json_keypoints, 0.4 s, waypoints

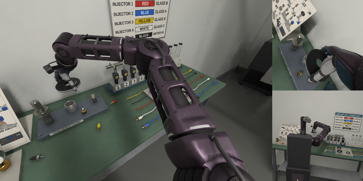R 612 -74 211, -6 -2 -100, 94 34 -6, 81, tips 12 1 105, 18 104 95, 3 106 94, -10 103 94, -24 97 79. Base. Head -39 39. Camera 120 -56 506, 61 -49 -63, -62 -78 0
{"arm": {"points": [618.7, -71.5, 330.5, 564.6, -91.3, 213.8, 659.0, -56.9, 207.6], "thumb": [12.4, 0.5, 104.9], "index": [18.0, 103.7, 94.8], "middle": [3.1, 105.7, 94.4], "ring": [-10.5, 103.2, 93.9], "little": [-23.7, 96.7, 79.1]}, "base": [0.0, 0.0, 0.000], "head": [-0.675, 0.676]}

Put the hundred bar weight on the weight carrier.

{"arm": {"points": [648.3, 73.6, 304.6, 606.9, 38.3, 187.3, 680.5, 100.8, 182.3], "thumb": [13.2, 30.3, 104.3], "index": [16.0, 88.8, 100.8], "middle": [4.8, 96.6, 97.4], "ring": [-9.2, 96.7, 96.8], "little": [-23.8, 97.2, 78.7]}}
